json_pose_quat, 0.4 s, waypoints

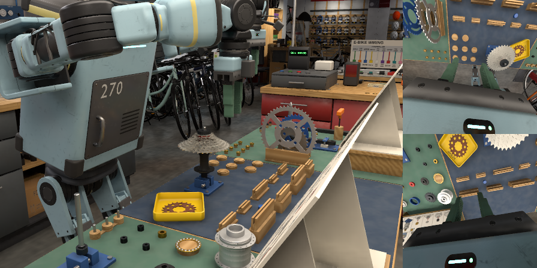R 498 -116 273, 0 0 -100, 0 100 0, 35. L 420 194 329, -1 0 -100, -17 -99 0, 50. Camera 833 -931 451, -44 86 -26, 89 45 0
{"right": {"position": [0.498, -0.116, 0.273], "rotation": [0.000, -0.002, -1.000, -0.002], "gripper": 0.035}, "left": {"position": [0.420, 0.194, 0.329], "rotation": [0.001, 0.996, -0.085, -0.004], "gripper": 0.050}}

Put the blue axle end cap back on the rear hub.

{"right": {"position": [0.498, -0.116, 0.272], "gripper": 0.045}, "left": {"position": [0.435, 0.226, 0.332], "rotation": [0.001, 1.000, -0.018, -0.001]}}
